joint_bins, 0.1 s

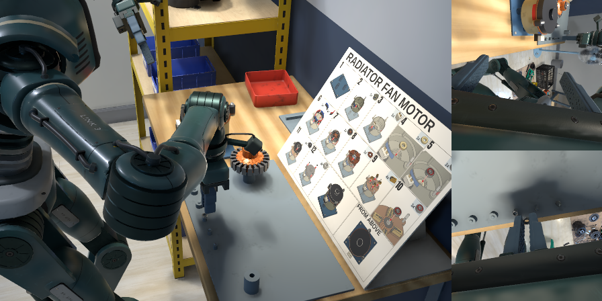R joints 82 68 -99 132 -104 80 -117, 322 -251 69, 0 0 -100, 3 -100 0, 9. L joints 127 113 -131 134 -59 63 -173, 289 246 179, 19 -79 -59, -24 -62 75, 110. Torso joints 431. Base. Camera 139 -965 711, 24 78 -57, 96 -29 1

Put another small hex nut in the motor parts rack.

125 130 126 126 125 124 126 16 128 128 128 128 128 128 128 255 128 128 128 128
